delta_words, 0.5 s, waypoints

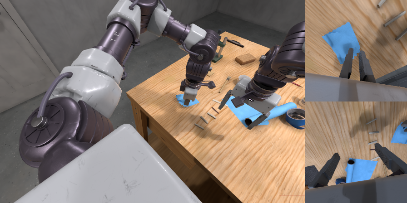R 304 429 267, 0 100 0, -67 0 74, 104. L 163 532 404, 2 100 4, -28 4 -96, 17. Camera 556, 0 79 61, 100 0 0

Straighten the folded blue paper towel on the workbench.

R down 1 away 1 tipaway 0 L right 13 up 5 away 11 ccw 23
